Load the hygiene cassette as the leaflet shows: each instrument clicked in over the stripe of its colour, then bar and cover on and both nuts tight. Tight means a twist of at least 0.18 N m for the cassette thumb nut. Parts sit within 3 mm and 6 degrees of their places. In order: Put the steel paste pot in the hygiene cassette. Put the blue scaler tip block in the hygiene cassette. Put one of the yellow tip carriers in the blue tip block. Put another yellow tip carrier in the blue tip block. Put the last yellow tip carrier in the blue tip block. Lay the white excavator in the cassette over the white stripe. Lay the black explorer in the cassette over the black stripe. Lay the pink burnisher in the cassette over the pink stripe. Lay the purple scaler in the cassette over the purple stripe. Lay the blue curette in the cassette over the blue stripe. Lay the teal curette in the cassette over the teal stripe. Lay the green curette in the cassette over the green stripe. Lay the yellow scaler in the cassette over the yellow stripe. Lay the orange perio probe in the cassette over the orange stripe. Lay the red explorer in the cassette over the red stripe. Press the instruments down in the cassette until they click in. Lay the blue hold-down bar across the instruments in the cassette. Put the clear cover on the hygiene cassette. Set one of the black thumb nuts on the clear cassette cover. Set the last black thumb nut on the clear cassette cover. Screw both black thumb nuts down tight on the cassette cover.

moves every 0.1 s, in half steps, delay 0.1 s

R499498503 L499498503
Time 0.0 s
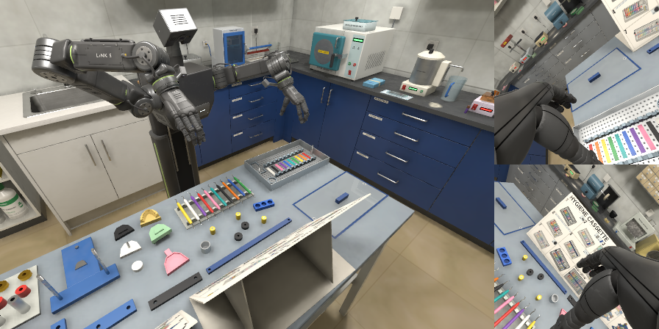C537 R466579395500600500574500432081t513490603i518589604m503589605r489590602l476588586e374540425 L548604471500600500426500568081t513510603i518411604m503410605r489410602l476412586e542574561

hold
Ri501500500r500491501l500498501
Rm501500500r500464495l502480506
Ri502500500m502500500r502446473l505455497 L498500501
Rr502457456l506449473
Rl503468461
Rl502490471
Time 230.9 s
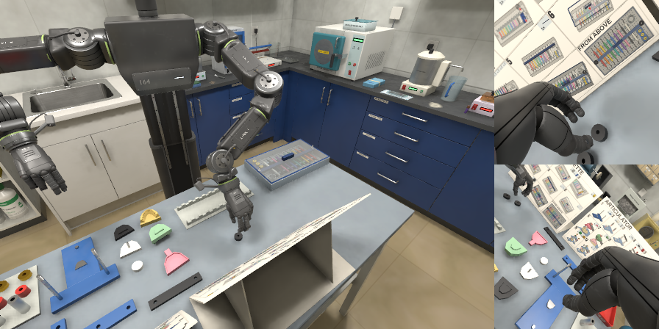C537 R385600364501600501575500434013t513526605i520552606m505552605r492534555l482533550e309539422 L497645370500600500438500579026t513480605i520442605m505442605r492466556l482467550e521568446

hold
hold
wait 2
L506500504
hold
hold
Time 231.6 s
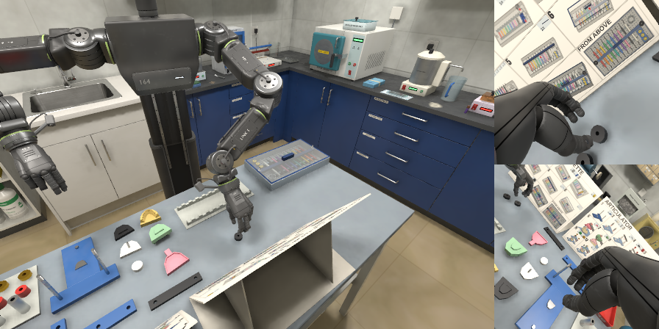C537 R385600364501600501575500434013t513526605i520552606m505552605r492534555l482533550e309539422 L497645370501600500438500579026t513480605i520442605m505442605r492466556l482467550e521568446

hold
hold
L501506502t500502500i500498500m500498500
L499514503500498500500t500507500i500493500m500493500
L499530503e484514494
L500542504e480518494
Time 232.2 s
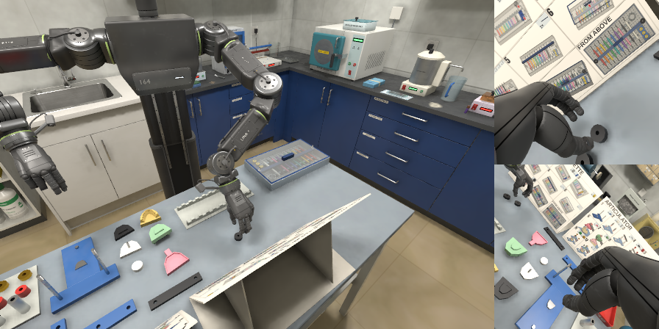C537 R385600364501600501575500434013t513526605i520552606m505552605r492534555l482533550e309539422 L497647370500600500438500578037t512485605i520436605m505436605r492466556l482467550e520569446

L500550504e478524495
L500552504e474528496
L500544504e479524496
L500532504
hold
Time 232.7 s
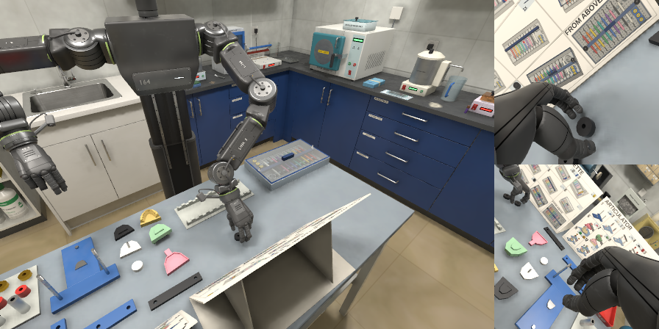C537 R385600364501600501575500434013t513526605i520552606m505552605r492534555l482533550e309539422 L497656370500600500438500578040t512487605i520435605m505435605r492466556l482467550e517573445

hold
hold
hold
R501510497500506500500t500498500i500503500m500502500 L501500502501500502500t500495500i500502500m500503500
R501522488500512500500t500492500i500508500m500508500 Lt500493500i500505500m500505500
R503538477500520500500t500487500i500513500m500513500 Lt500493500m500505500
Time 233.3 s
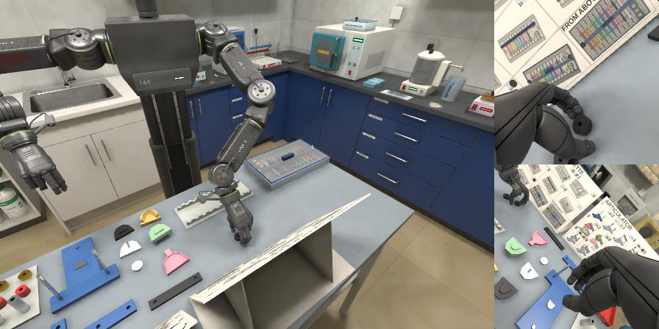C537 R385601364501600501575500434014t513526605i520553606m505553605r492534555l482533550e309539422 L497658371500600500438500578039t512486605i520435605m505435605r492466556l482467550e516574445

R502546466500524500500 L501498502t500495500i500505500m500505500
R502544466498524501500 L503490501t500495500i500504500m500505500
R501532469498520501500 L503478501t500495500i500504500m500505500
R500518480 L502452504t500495500i500504500m500505500
L500428511500504500500t500500499i500505500m500501500
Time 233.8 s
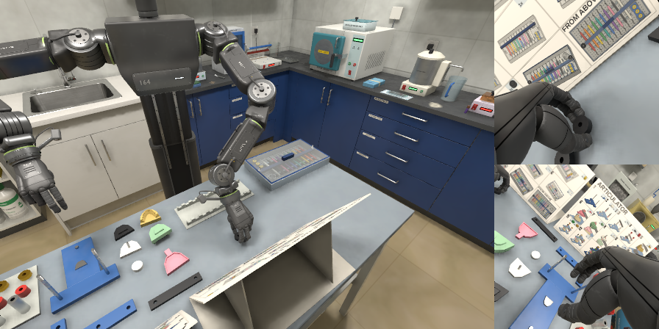C537 R386609358501600501565500424040t513513605i520565606m505566605r492534555l482533550e312543417 L497657370500600501438499578023t513478605i520442605m505443605r492466556l482467550e517574445

R500502500 L500406529500512500500t500494498i500502500m500503499
L493398553500524500500t501484495i499505498m500506497r500500498l500500498e573436536
L486402587500542500500t502476492i498508497m500510496e588434560
L478412619500556500500i498510497m499511496r500500497e595432580
L471430642501558502500m499511496l501500498e587446593
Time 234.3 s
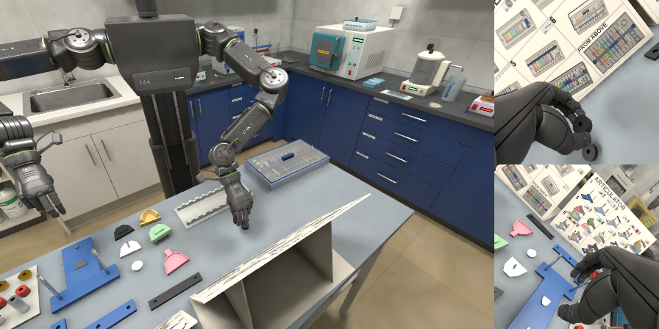C537 R385610356501600500563500422040t513513605i520566606m505566605r492534555l482533550e312544417 L496641376500600500446500584019t513475604i520443605m505444605r492466554l482467548e528565450

L469448647501552502500i499511497r500500498e574458592
L471468627502538504500r500500498l500500498
L477482596r500500498l500500498
L487494558503512501500
L492498532r500500498l500499498
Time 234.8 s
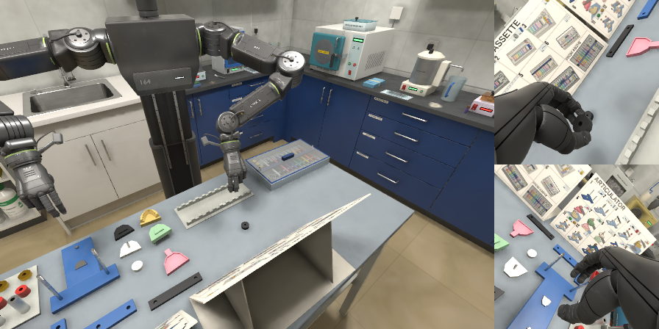C537 R386610357500600500563500422040t513513605i520566606m505566605r492534555l482533550e312544417 L491630402500600499475501597018t513475604i520443605m504445605r492466551l482467545e542557468

L498500514t501483494i499510497m500508496r500500498
Lt501486496i499508498m501507497r500500498
Lr500499498l500499499
hold
hold
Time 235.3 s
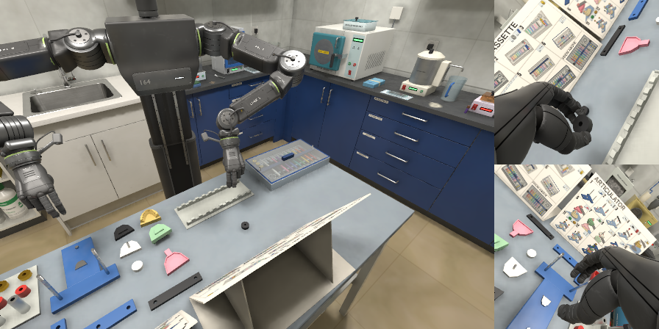C537 R386610356500600500563500422040t513513605i520566606m505566605r492534555l482533550e312544417 L490631404500600500476500597019t513476604i520444605m505445605r492466548l482466544e542557468

hold
B499502501
Lr500499499 B497510504
B494521509
B491532514
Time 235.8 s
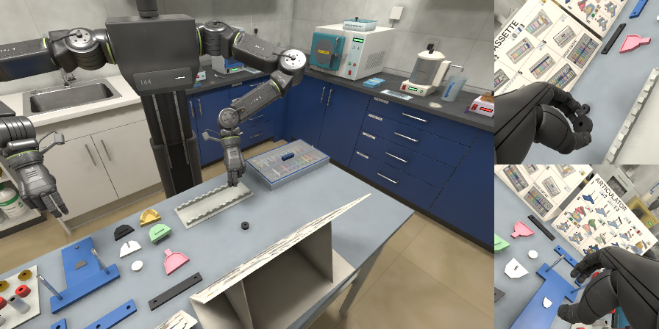C537 R388610357501600501563500423040t513513605i520566606m505566605r492534555l482533550e314544417 L492630406500600501476499597019t513476604i520444605m506445605r492465547l482465543e543557470

B488541519
B485549523
B483556526
B482561528
B480564529
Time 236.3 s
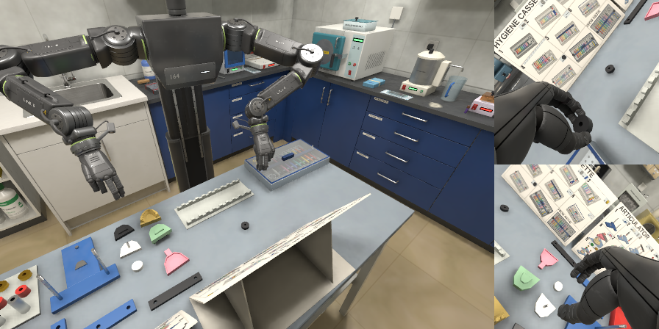C537 R419610373500600500569500428040t513513605i520566606m505566605r492534555l482533550e337544425 L519631430500600500468500595019t513476604i520444605m506445605r492465547l482465543e563557495

B480566529
B480565529
B481562529
B482557527
B485551523
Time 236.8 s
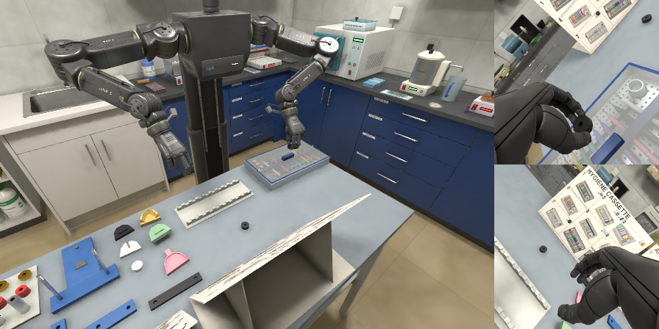C537 R458609398500600500577500436040t513513605i520566606m505566605r492534555l482533550e371544441 L552631465499600500458500591019t513476604i520444605m506445605r492465547l482465543e588557533

B487543519
B490533515
B493523511
B497512506
hold
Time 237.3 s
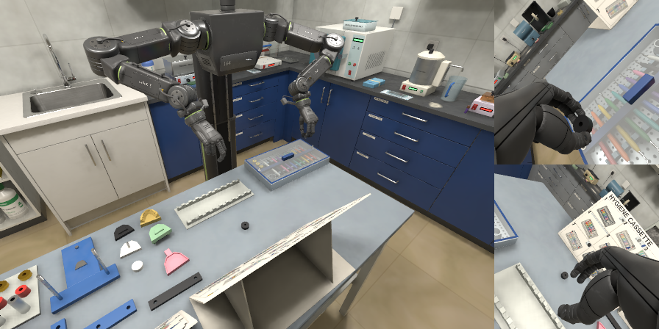C537 R478609413500600500580500440040t513513605i520566606m505566605r492534555l482533550e391544452 L568631485499600500453500588019t513476604i520444605m506445605r492465547l482465543e601557559

hold
hold
hold
hold
hold
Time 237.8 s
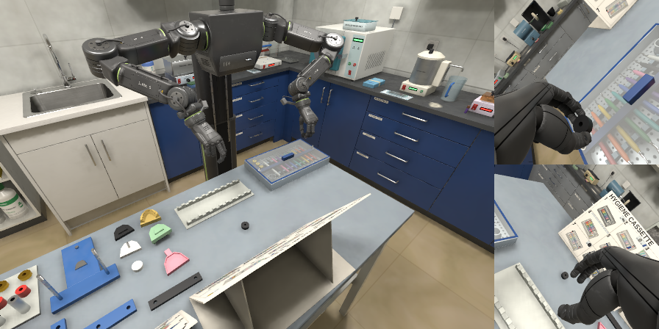C537 R478610412500600501580500440040t513513605i520566606m505566605r492534555l482533550e392544452 L567631485500600500453499588019t513476604i520444605m506445605r492465547l482465543e602557560

hold
hold
R500502500 Lt502485496m499506498r499499500
R508510492
R516524482
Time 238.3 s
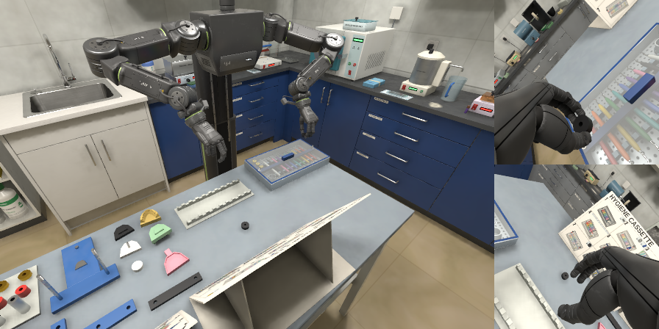C537 R478610412500600500580500440040t513513605i520566606m505566605r492534555l482533550e392544452 L568631485500600500453500588019t513476605i520444605m505445605r491464547l482465543e602557560

R533548461
R548572441
R561592425
R567606415
R569610410
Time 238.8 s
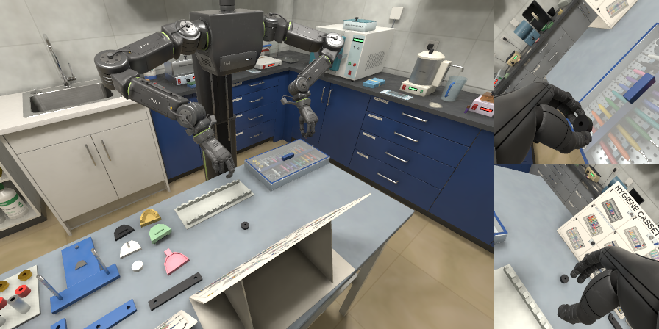C537 R486622402500600501580500440040t513513605i520566606m505566605r492534555l482533550e401552446 L568631485500600500453500588019t513476605i520444605m505445605r491464547l482465543e602557560

R568608411
R566596416
R558582424
R548562440
R533542457
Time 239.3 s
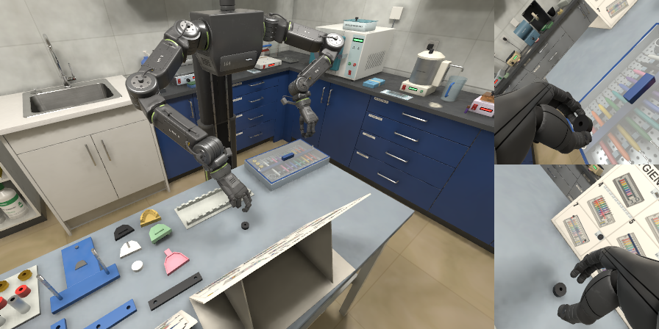C537 R499642385500600502580501441040t513513605i520566606m505566605r492534555l482533550e426568439 L568631485500600500453500588019t513476605i520444605m505445605r491464547l482465543e602557560

R519522474
hold
hold
hold
R501498502498500501500
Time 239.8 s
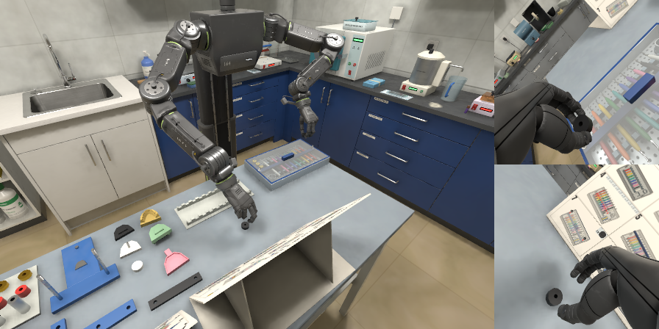C537 R502645381500600501580500440040t513513605i520566606m505566605r492534555l482533550e431571439 L568631485500600500453500588019t513476605i520443605m505445605r491464547l482465543e602557560

hold
hold
hold
R502512504
R504530505
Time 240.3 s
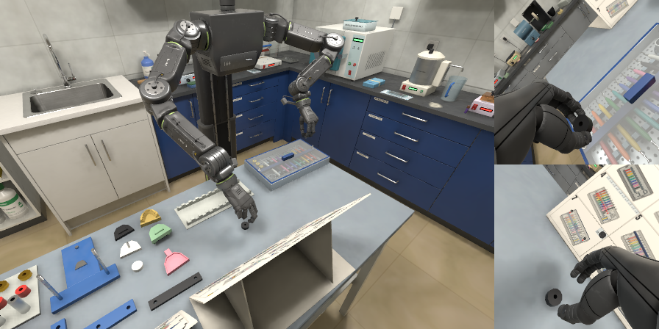C537 R502645381500600500580500440040t513513605i520566606m505566605r492534555l482533550e432571439 L568631485500600500453500588019t513476605i520443605m505445605r491464547l482465543e602557560

R505550507
R505562507e539528509 Lt500485495i498509497
R502556505
R502542504
R499524503
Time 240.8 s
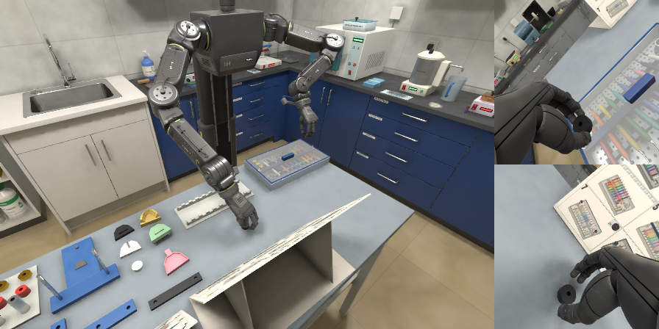C537 R503655381500600500580500441040t513513605i520566606m505566605r492534555l482533550e437575440 L568631485500600500453500588019t512476604i520444605m505445605r491464547l482465543e602557560

hold
hold
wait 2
Rt500504500i500497500m500497500
Rt500506500i500494500m500495500
R501496502m500495500
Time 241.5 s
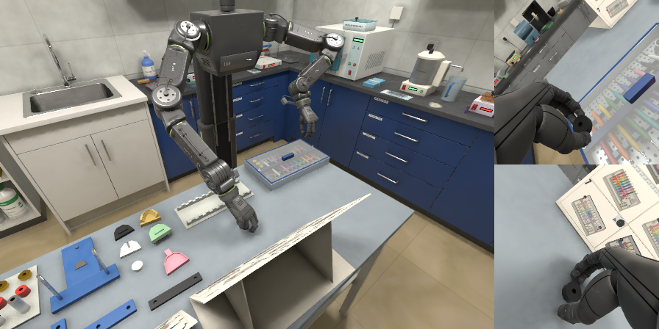C537 R503657381500600500580500440039t513514605i520565606m505565605r492534555l482533550e439577441 L568631485500600500453500588019t512476604i520444605m505445605r491464547l482465543e602557560

Rt500505500i500494500m500495500
Rt500504500i500494500m500495500
Rt500504500i500494500m500495500
Rt500505500i500494500m500495500
Rt500500499m500497500
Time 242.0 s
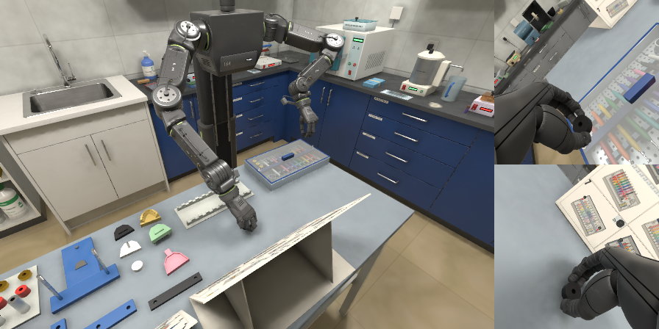C537 R503657381500600500580500440023t513521605i520556606m505557605r492534555l482533550e439577441 L568631485500600500453500588019t512476604i520444605m505445605r491464547l482465543e602557560

Rt500509498i499496499m500496499r500500499
Rt501518495i499493497m500493497r500500498l501500498
Rt502525492i498490496m499491495r500500497
Rt502523492m499490495
Rt502523492i498488496m499488495r500500498l501500498 L499500503500498500500
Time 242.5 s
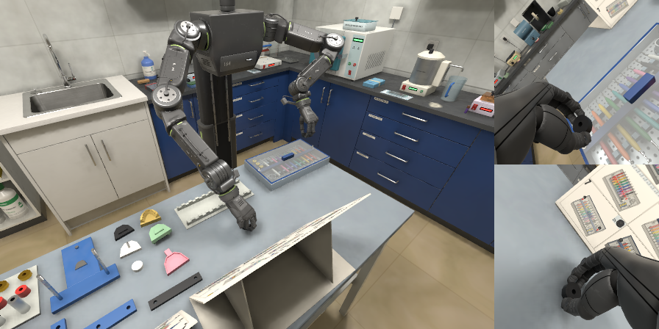C537 R503657381500600500580500440019t513523604i520553605m505556605r492534554l482533548e439577441 L568631485500600500453500588019t512476604i520444605m505445605r491464547l482465543e602557560

R500490504r500500498 L502502504500492500500
R500480504t502522492r500500498l500500498 L504504505500480500500
R500456504 L510508507500462500500
R500434509500498500500m501489496r500500498l500500498 L514512507500446500500
R504420514500488500500 L518516505499432498500e483532466
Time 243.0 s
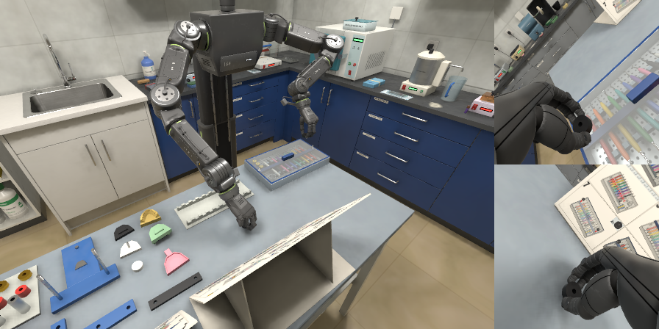C537 R503655381500600500580500440018t513523604i520553605m504555605r492533551l482533546e437575440 L568631485499600501445499584019t512476604i519444605m505445605r491464547l482465543e601559559

R506420524500476500500 L518520505500424500500e484490429
R508436538500458500500r500501498l500501499 L518522505500420500500t501482494i499510497m500507498e481438388
R510454552500442500500 L522520505499418498500t502480493i499511497m500508497e471412366
R510472561502430499500 L527518508500416496500t502479493m500509497e461412368
R512480567502424499500 L532516508502416495500e458430390
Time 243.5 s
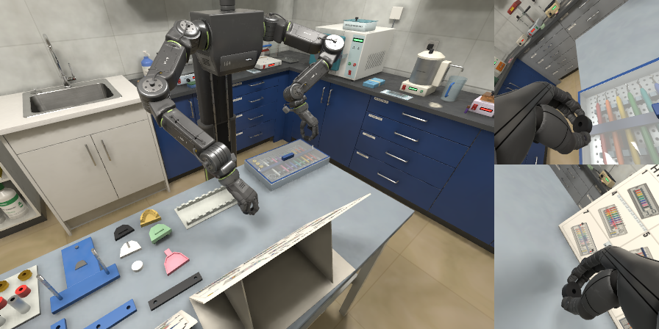C537 R504642386499600499589500455019t513523604i520553605m505556605r492534548l482534544e430569439 L571636486498600500413498549018t512475604i520444605m505445605r491464547l482465543e598555546

R513486569501422497500 L535516509500422496500e462456419
R516488570501420497500 L535516511501432497500e468476442
R516490570501420497500 L533516510501448497500t502480493i498512496
R516494571502420499500 L528514509502466499500
R517496573502420499500
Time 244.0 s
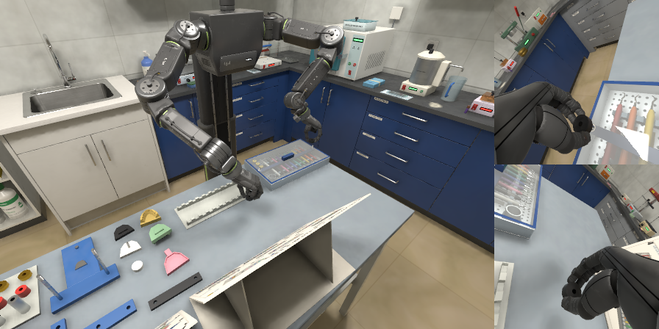C537 R506639398500600499600500505019t513523604i520553605m506556605r492534548l482534544e430570439 L577639487500600500400500502018t512475604i520444605m505445605r491464547l482465543e592547530

R517498573502420499500 L511504504500492500500
R517498573500420500500
R517498573500420500500
R515498574500420500500
R515498572502420499500e552500494
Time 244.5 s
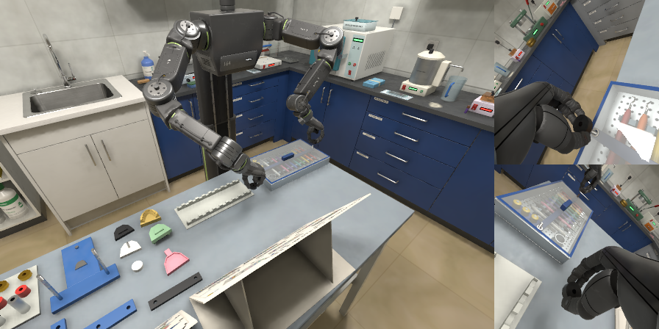C537 R510639411500600499584500554018t513523604i520553605m506556605r492534548l482534544e435572439 L580641488500600500400500494018t512475604i520444605m505445605r491464547l482465543e592547530

R515498572502420499500e556486488
R516498571502420499500e562474486
R516498571502420499500e567466483 L499498503
R518496571501420502500e572462485
R516496571501422502500e574464489
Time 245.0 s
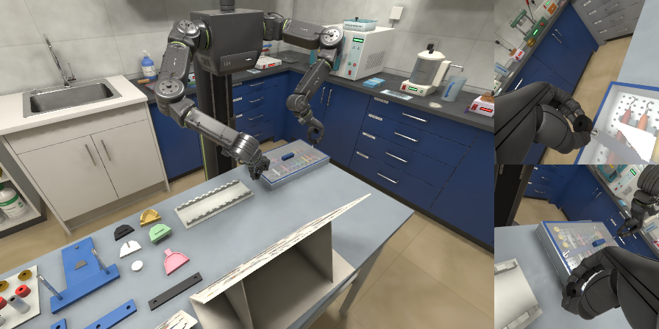C537 R513639425501600500545500589018t513524604i520553605m506556605r492534548l482534544e445569437 L580641488500600500400500494018t512475604i520444605m505445605r491464547l482465543e592547530

R516498571501426502500e569462493
R516500576500438500500e561466495
R514504577500454500500e553468496
R511504569500470500500e537478499
R507504556e524488500
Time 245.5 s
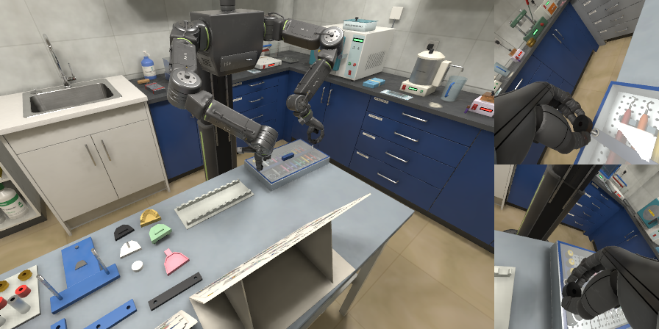C537 R516639438501600500501500600018t513524604i520553605m506556605r492534548l482534544e456562435 L580641488500600500400500494018t512475604i520444605m505445605r491464547l482465543e592547530

R505504535
R503500521t500515496i499493498m499491497r500501499l500501499
hold
R500498504
Rr499501500
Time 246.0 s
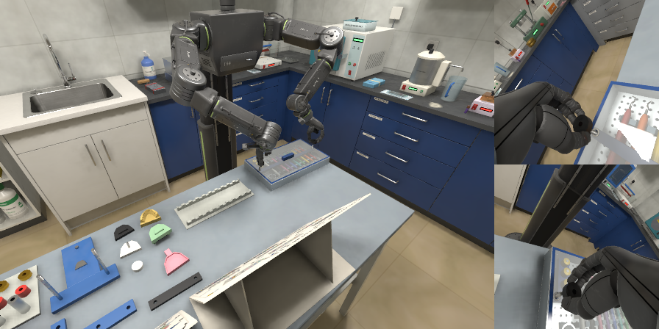C537 R517640446500600500493500600019t513523605i520553605m505555605r492535547l482535543e459560435 L580641488500600500400500494018t512475604i520444605m505445605r491464547l482465543e592547530

hold
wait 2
Lt503480493m500509496
hold
L498498501
hold
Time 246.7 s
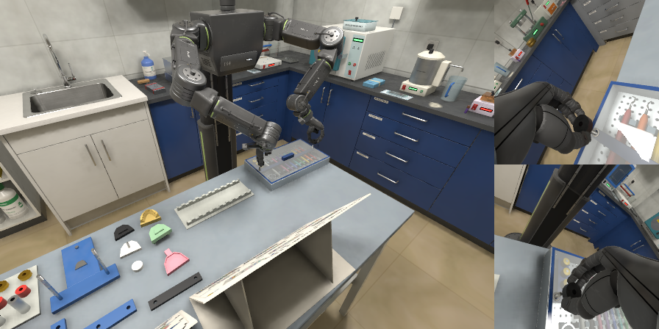C537 R517640445500600500494500600019t513523605i520553605m505555605r491536547l482535543e459560435 L580641488500600500400500494018t513475604i520444605m505445605r491464547l482465543e592547530

hold
R496504506494500501500 L502502504498500505500
R493508510488500499500 L504506505497500512500
R492512512482500499500 L506510508497500517500
R490514513481500497500 L506512508497500519500
R492514512486500498500 L503512507498500514500
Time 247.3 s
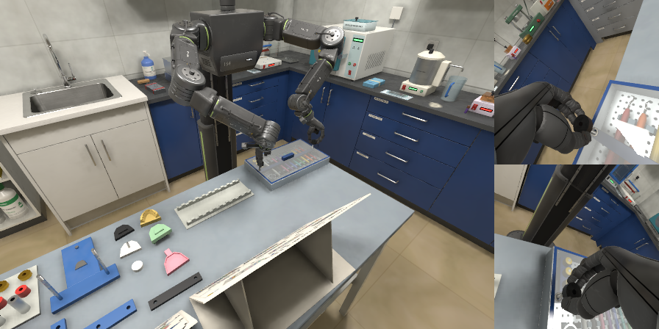C537 R517642446501600494494506600019t513523605i520553605m505555605r491536547l482535543e457560435 L580642488494600499400494494018t513475604i520444605m505445605r491464547l482465543e594547533

R494514507 L502512505
R497510503 L499510503500500504500
R499508503 L499508503
R500504500 L496504502
R500502496 L494502501
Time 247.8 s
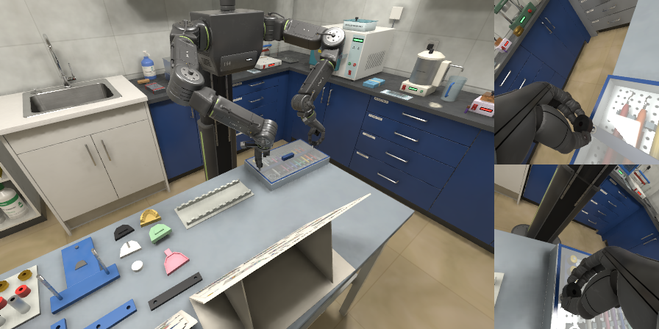C537 R516644447502599489494511599019t513523605i520553605m505555605r491536547l482535543e457560435 L580644488489599499401489494018t513475604i520444605m505446605r491464547l482465543e594548535

R499502492t499517495m500491496 L489500500
R500502489t499519493i499491497m500489495 L489500500499500498500
R499502492507500501500t500521493i499490497m500488495 L491502500500500491500
R499502494515500500500t501522492 L492502501502500484500e481506471
R499502498521500502500t500518494i498492497m500489495 L492504501502500479500
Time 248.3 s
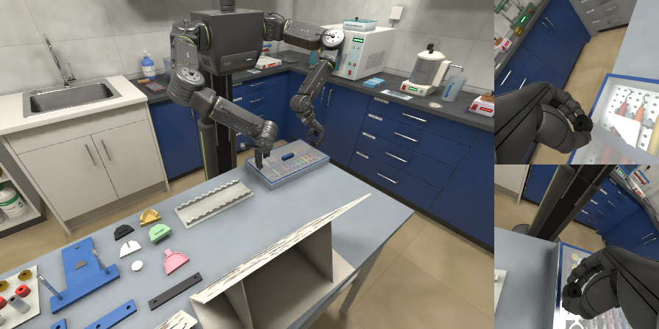C537 R516644446501599490494510599018t512524604i520552605m505556605r491536547l482535543e457561435 L579644488490599498401490493018t513475604i520443605m505445605r491464547l482465543e594549534

R499502498522500501500t501520493i498491497m500488495 L495506502501500478500
R498504501518500501500t501521493i498490497m500487495 L496506502501500482500
Rt500515495i499494498m500490496r500501499 L496504502
R499500503
hold
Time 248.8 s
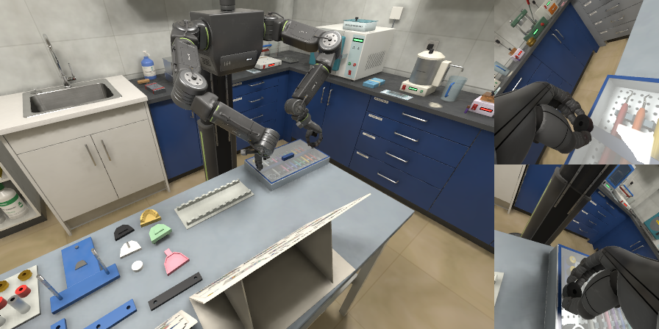C537 R516645445501600502494498600018t512523604i520552605m506556605r491536547l482535543e459564436 L579645488502600499400502493018t513475604i520443605m505446605r491464547l482465543e590551529

Rt501516495m499491496
hold
Lt500480493i498513496m500508497
R500500504496500502500 L501500502502500504500
R501504506494500501500 L503504501501500506500
